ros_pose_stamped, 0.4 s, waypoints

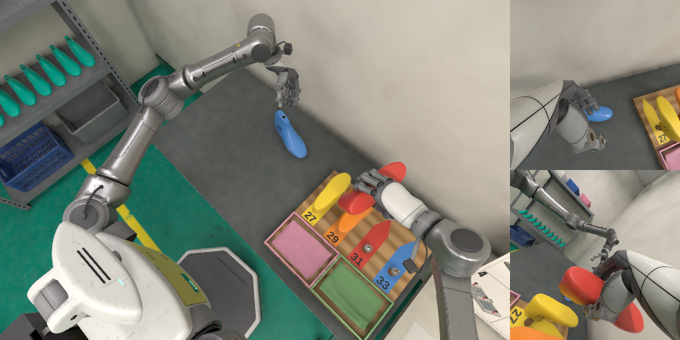R 602 -272 284, 22 47 -86, 14 85 50, 45, tips 13 18 134, 25 78 135, 6 80 135, -12 82 131. L 733 84 246, -54 -43 -73, -83 9 56, 49, tips 13 -18 134, 25 -83 135, 6 -83 135, -11 -84 131. Base. Camera 274 -237 978, 26 31 -91, 65 -76 -7
right_pose: {position: {x: 0.6017, y: -0.2719, z: 0.2843}, orientation: {x: 0.096, y: 0.959, z: 0.252, w: 0.087}}
right_gripper: {position: 0.0453}
right_thumb: {thumb_x: 0.0132, thumb_y: 0.0177, thumb_z: 0.1341}
right_index: {index_x: 0.0252, index_y: 0.0781, index_z: 0.1353}
right_middle: {middle_x: 0.0058, middle_y: 0.0802, middle_z: 0.1354}
right_ring: {ring_x: -0.0116, ring_y: 0.0818, ring_z: 0.1311}
left_pose: {position: {x: 0.7327, y: 0.0842, z: 0.2464}, orientation: {x: 0.674, y: -0.640, z: -0.052, w: 0.364}}
left_gripper: {position: 0.0492}
left_thumb: {thumb_x: 0.0133, thumb_y: -0.0179, thumb_z: 0.1336}
left_index: {index_x: 0.0253, index_y: -0.0831, index_z: 0.1353}
left_middle: {middle_x: 0.0064, middle_y: -0.0835, middle_z: 0.1352}
left_ring: {ring_x: -0.0111, ring_y: -0.0842, ring_z: 0.1312}
base: {forward: 0.0000, left: 0.0000, turn_left: 0.000}

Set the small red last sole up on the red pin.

right_pose: {position: {x: 0.5863, y: -0.3392, z: 0.2591}, orientation: {x: 0.066, y: 0.990, z: 0.112, w: 0.057}}
right_gripper: {position: 0.0305}
right_thumb: {thumb_x: 0.0132, thumb_y: 0.0396, thumb_z: 0.1301}
right_index: {index_x: 0.0246, index_y: 0.0681, index_z: 0.1333}
right_middle: {middle_x: 0.0065, middle_y: 0.0744, middle_z: 0.1338}
right_ring: {ring_x: -0.0115, ring_y: 0.0793, ring_z: 0.1307}
left_pose: {position: {x: 0.7472, y: 0.0934, z: 0.2192}, orientation: {x: 0.632, y: -0.757, z: -0.022, w: 0.166}}
left_gripper: {position: 0.0491}
left_thumb: {thumb_x: 0.0137, thumb_y: -0.0175, thumb_z: 0.1336}
left_index: {index_x: 0.0253, index_y: -0.0830, index_z: 0.1353}
left_middle: {middle_x: 0.0064, middle_y: -0.0834, middle_z: 0.1353}
left_ring: {ring_x: -0.0111, ring_y: -0.0848, ring_z: 0.1311}
base: {forward: 0.0002, left: 0.0001, turn_left: 0.000}
